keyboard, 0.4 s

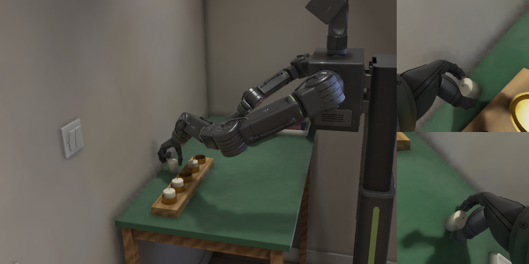R 118 704 1842, 0 100 0, -95 0 33, 58, tips 12 4 105, 20 74 105, 5 75 106, -8 34 55, -18 33 50. L -137 704 1582, -1 100 0, 88 0 -48, 59, tips 13 -3 105, 20 -75 105, 5 -75 105, -8 -33 55, -18 -33 50. Base. Camera 749, -2 35 94, 100 5 0

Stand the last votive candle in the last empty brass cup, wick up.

R> x13 thumb 0 6 0 index 0 -7 0 middle 0 -7 0 L> x13 thumb 0 -5 0 index 0 7 0 middle 0 7 0
